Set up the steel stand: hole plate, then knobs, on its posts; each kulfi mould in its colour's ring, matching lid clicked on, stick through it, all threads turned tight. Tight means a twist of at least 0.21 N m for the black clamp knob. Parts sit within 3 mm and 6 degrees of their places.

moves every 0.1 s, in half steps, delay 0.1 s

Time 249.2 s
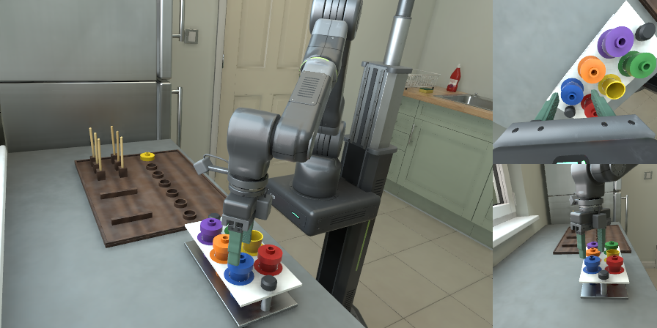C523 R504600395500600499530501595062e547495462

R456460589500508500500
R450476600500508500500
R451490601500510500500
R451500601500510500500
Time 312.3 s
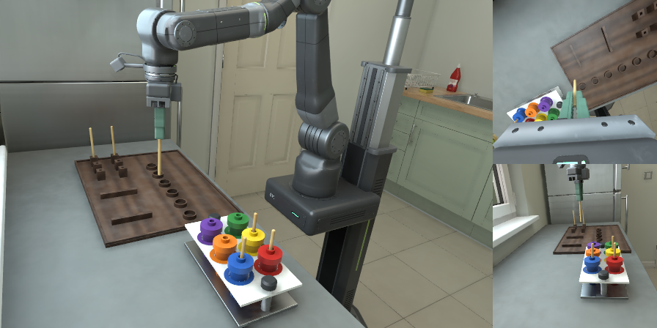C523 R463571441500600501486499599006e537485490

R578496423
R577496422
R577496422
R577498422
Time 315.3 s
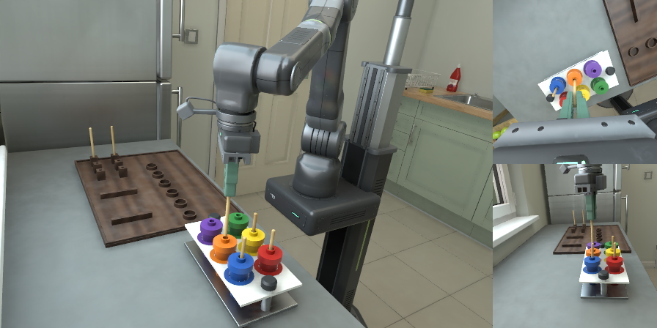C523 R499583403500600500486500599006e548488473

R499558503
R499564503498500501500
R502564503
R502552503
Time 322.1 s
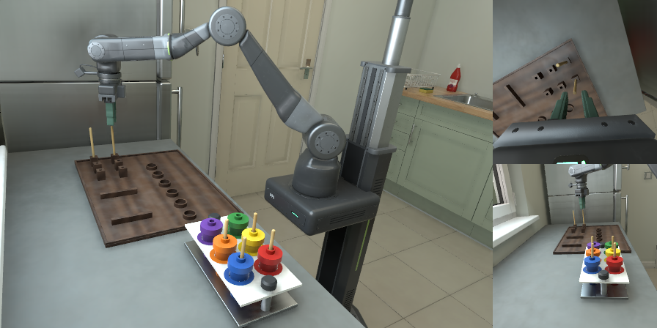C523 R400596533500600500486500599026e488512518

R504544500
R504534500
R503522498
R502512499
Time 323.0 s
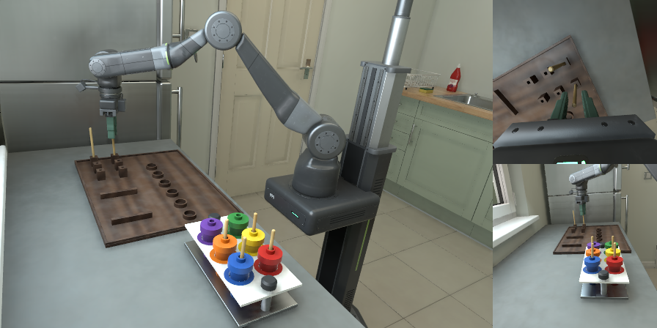C523 R401605533500600500486500599026e486514518

R502498499
hold
hold
hold
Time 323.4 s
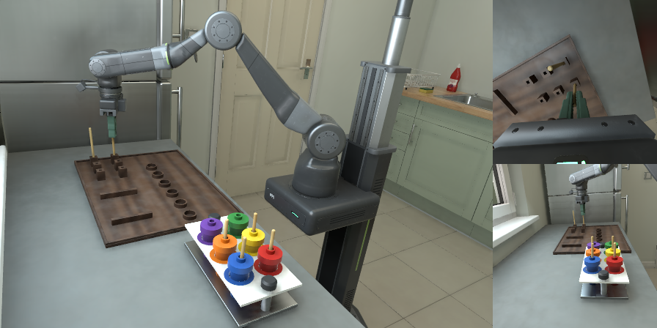C523 R401605533500600500486500599006e486514518

hold
R502488499
R503472498
R503448498
R507428496
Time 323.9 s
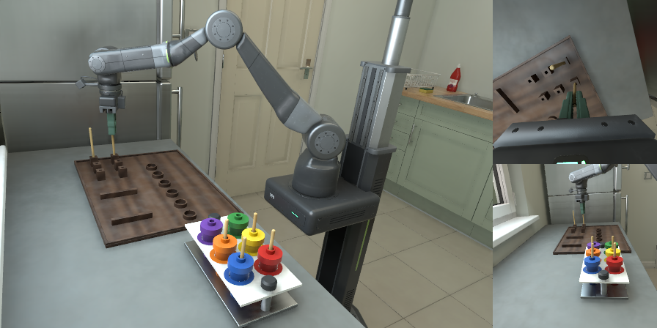C523 R401597533500600500486500599006e488512518

R520416483
R534412468
R551422449
R564440436
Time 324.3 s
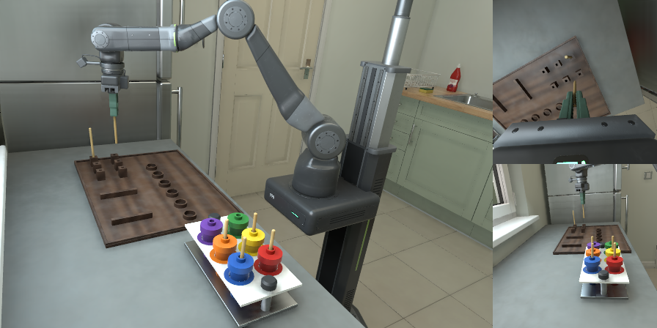C523 R407582526500600500486500599006e497503515

R572458429
R575470427
R578478423
R578482423
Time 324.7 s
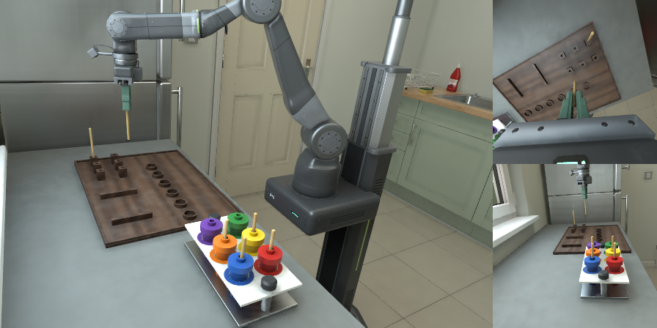C523 R422575510500600500486500599006e512492509

R579488422
R578492423
R578494423
R578494423
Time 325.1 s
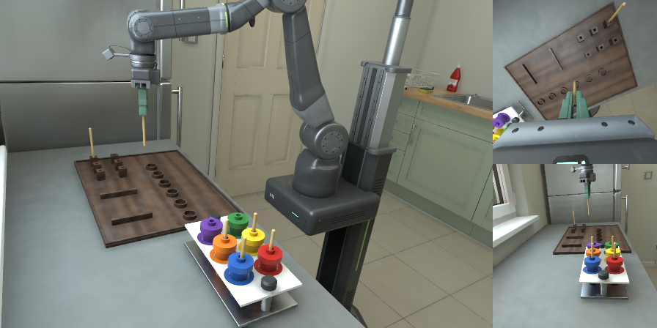C523 R439573494500600500486500599006e526486505

R579494422
R579494422
R578496423
R578496423
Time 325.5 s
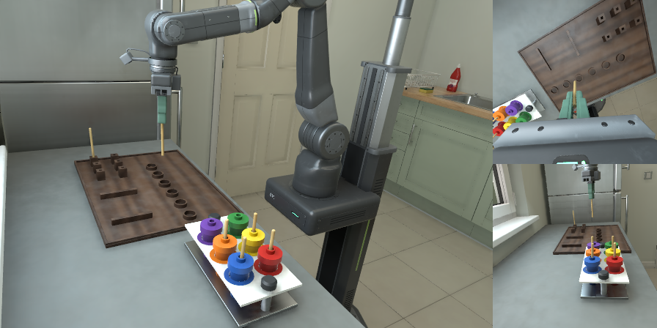C523 R456573477500600500486500599006e539482503

R578494423
R579494425
R579496425
R578496423
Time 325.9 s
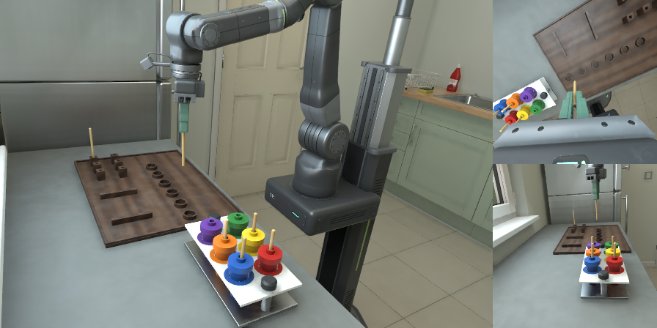C523 R472572460500600500486500599006e548480502

R575496423
R576496424
R578496423
R576496424
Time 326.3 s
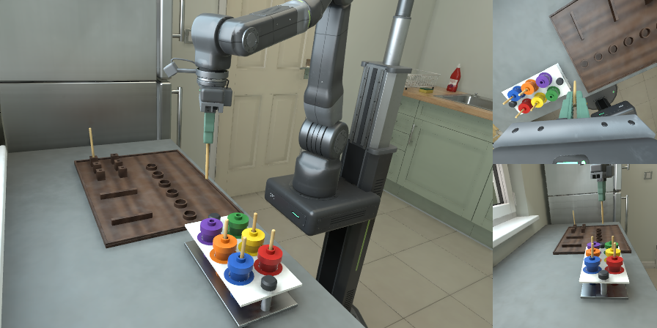C523 R491571441500600500486500599006e554479500

R572500426
R567506432
R554514447
R539520460
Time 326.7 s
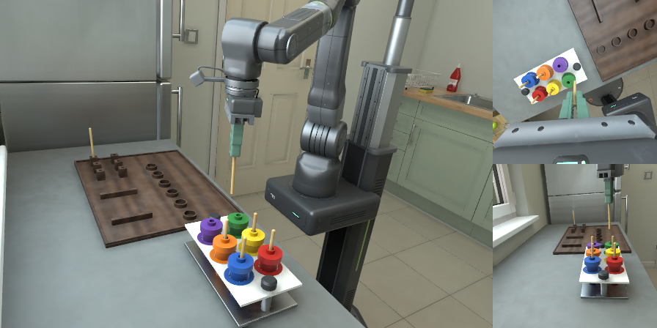C523 R503573429500600500486500599006e556479496

R522522478
R509518492
R503510501
R499502503
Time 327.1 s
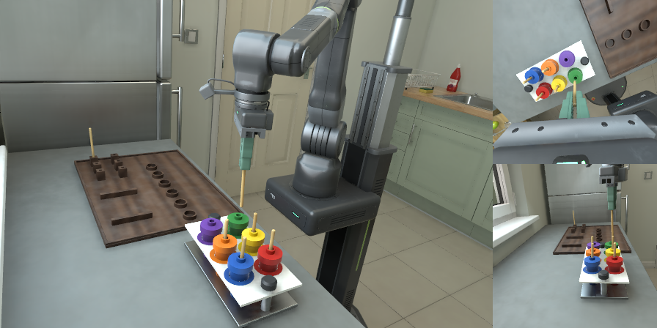C523 R506576425500600500486500599006e556480493

hold
hold
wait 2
R500500504
R499500505
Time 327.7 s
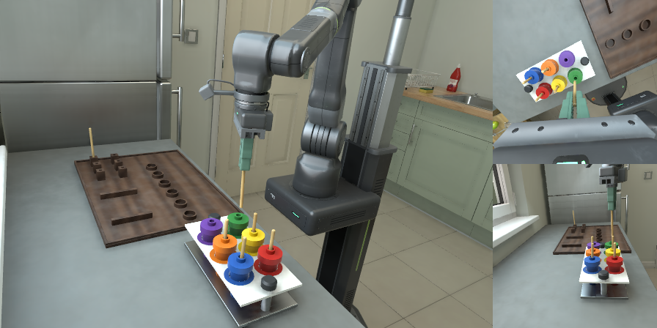C523 R506577425500600500486500599006e556480493

hold
hold
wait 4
R498510501
R497520502
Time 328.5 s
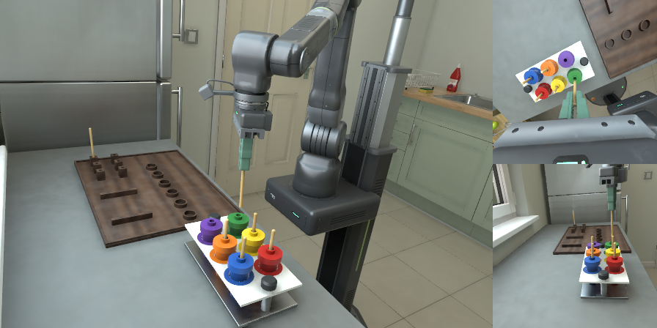C523 R505577426500600500486500599006e556480493

R496528500
R498534501
R500548500
R501558502
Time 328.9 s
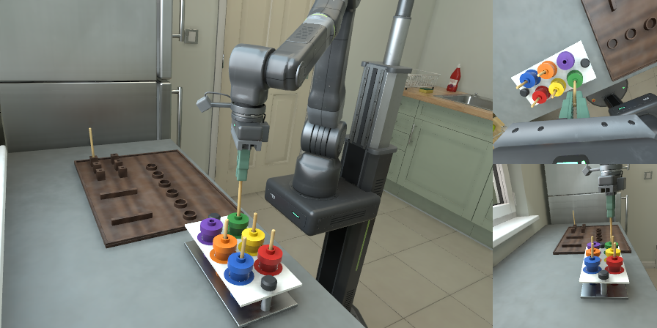C523 R505587426500600500486500599006e554481489

R501564502
R501564502
R501556502
R499542503
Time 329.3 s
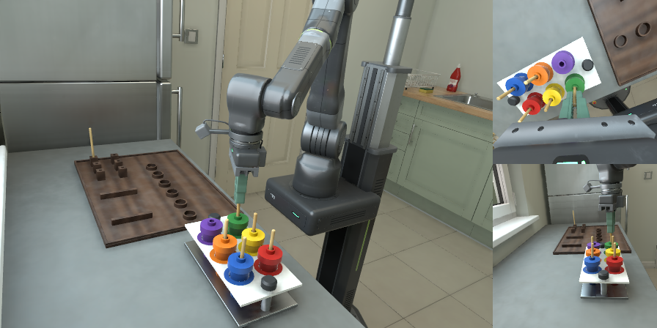C523 R505599425500600500486500599006e551484483

R499528503
R501516502
R501506502
R501500502500500500520
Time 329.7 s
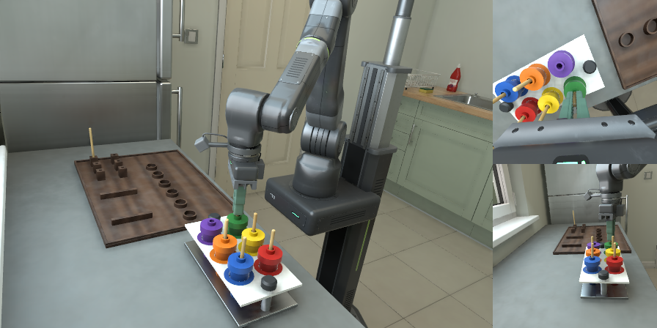C523 R505603425500600500486500599006e550485480

hold
hold
hold
hold
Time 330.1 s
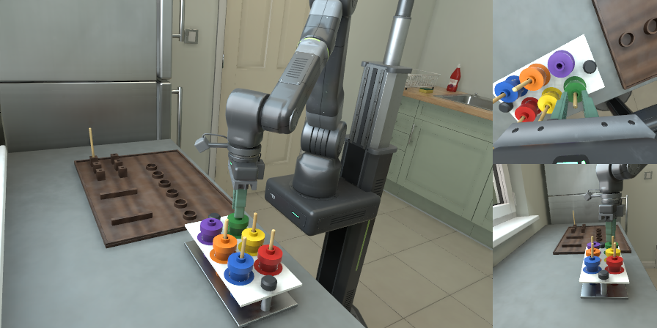C523 R505604425500600500486500599026e550485480

hold
hold
R499488503
R499474503
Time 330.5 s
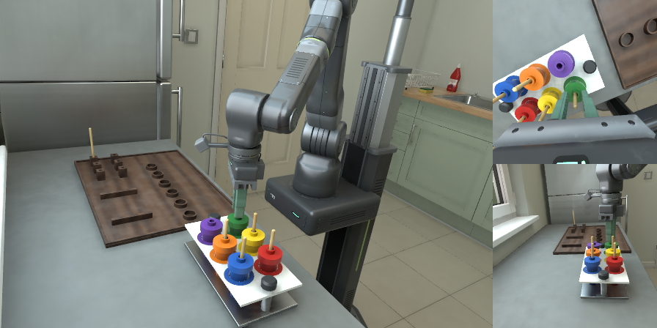C523 R505603425500600500486500599026e550485481

R499452505
R493434509
R473428525500504500500
R450434544500508500508
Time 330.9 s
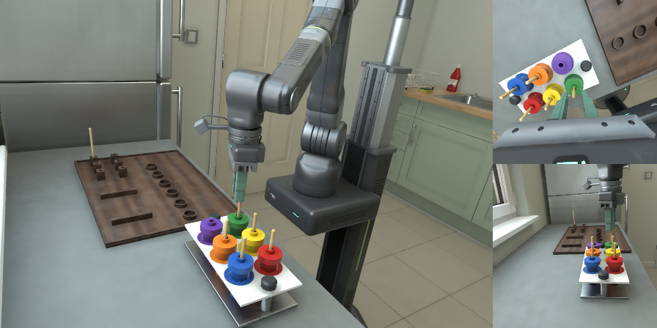C523 R502590428500600500487500599026e552482488

R431452560500510500500
R423468567500512500500
R421482571500512500500
R419490572501512502500
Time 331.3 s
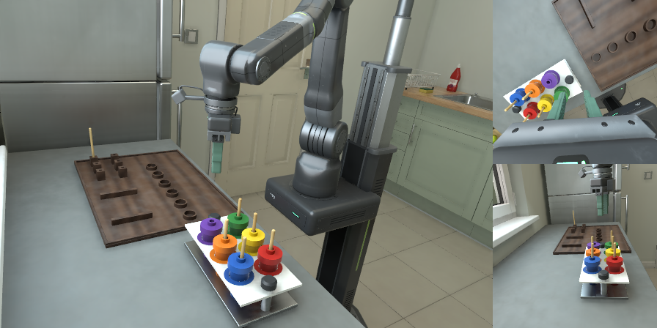C523 R486582441500600499495501600034e549481494

R418498573501512502500
R417500571501512502500
R418502570500512500500
R419504572500512500500
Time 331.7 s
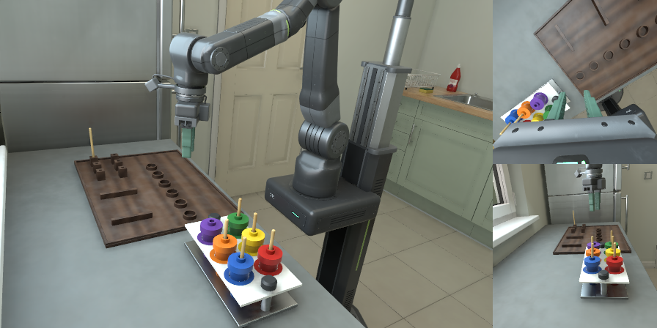C523 R468582457500600499504501600034e541482496

R419504572501512502500
R419502572501512502500
R419502572501514502500
R419502572503514501500
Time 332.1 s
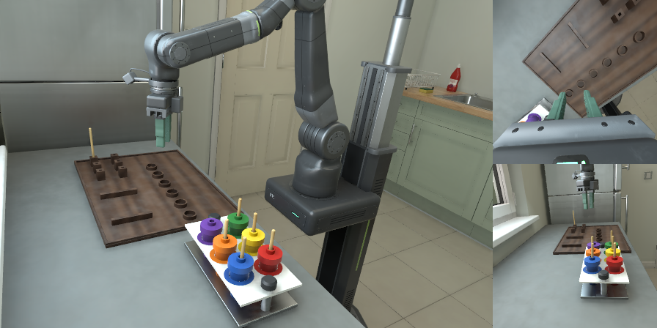C523 R450583472500600499514501599034e530485498

R418502570503512501500
R418502570500512500500
R421502571498512501500
R421502571501512502500
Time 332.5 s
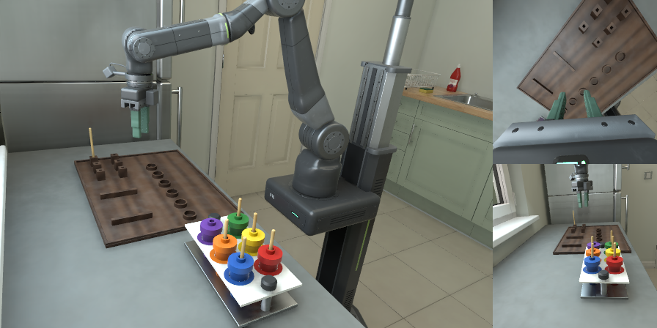C523 R432584487501600499523501597034e517491501

R421500571501512502500
R420502569501512502500
R418502570501512502500
R420502569501512502500
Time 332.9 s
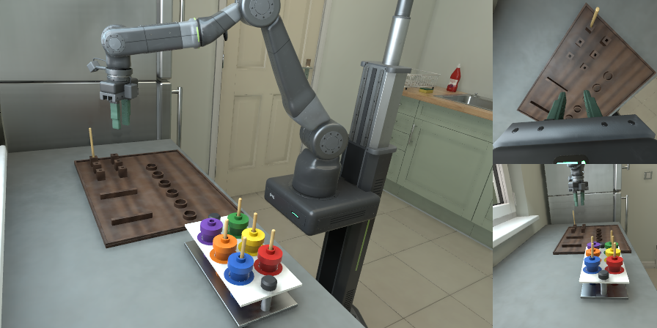C523 R414584503500600500531500595034e503499505

R421502571500512500500
R423502570500512500500
R425508566501512502500
R431512560501512502500
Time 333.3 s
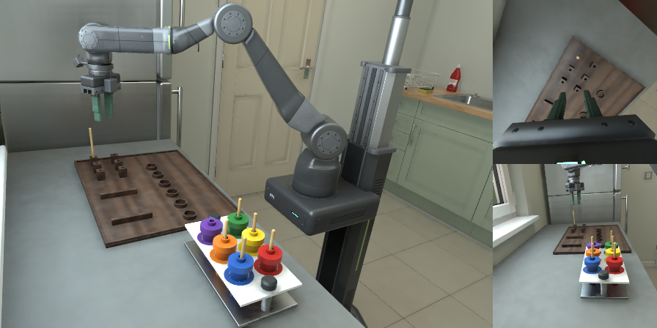C523 R397586518500600500540500592034e488512511

R444518547501510502500
R462524534501506502500
R481522518
R492516507
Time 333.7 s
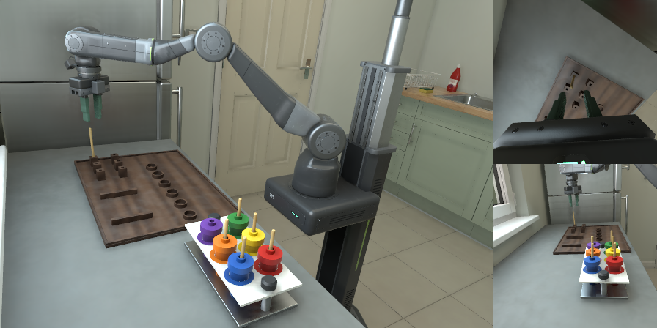C523 R388591526500600500545500590034e479523514

R498508501
R502502499
hold
hold
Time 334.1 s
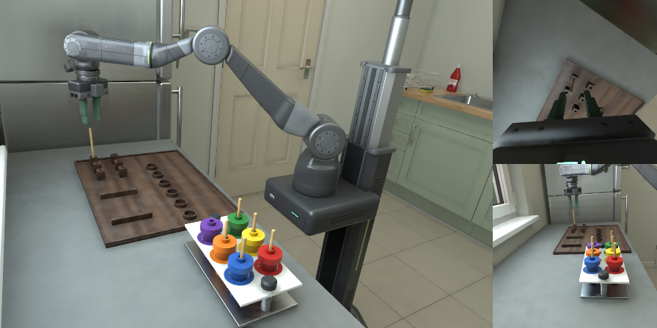C523 R387592526500600500544500590034e479524514

hold
hold
R503498498
R505496497
R505496497
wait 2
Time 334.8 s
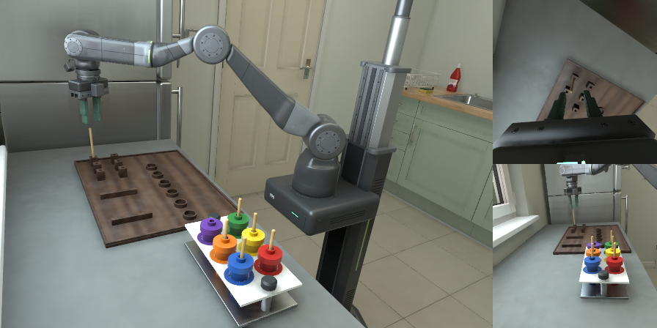C523 R387592526500600500544500590034e479523514

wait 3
R504508500
R503520498
R503534498
R501544497
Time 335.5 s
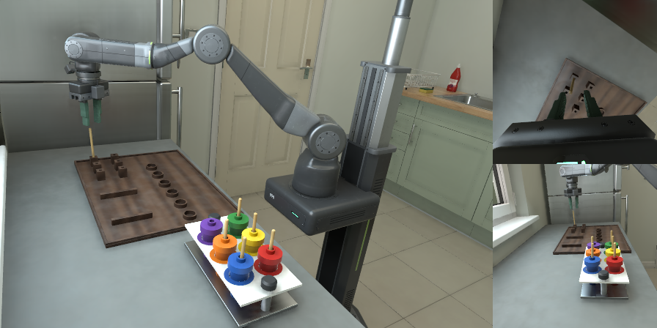C523 R387595526500600500544500590034e479524514

R502542499
R503534498
R503522498
R503512498
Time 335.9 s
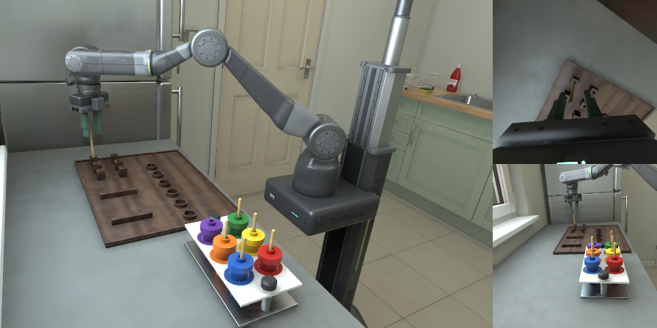C523 R388604525500600500544500590034e478526514

R502504499
R503500501
hold
R503498501500502500466
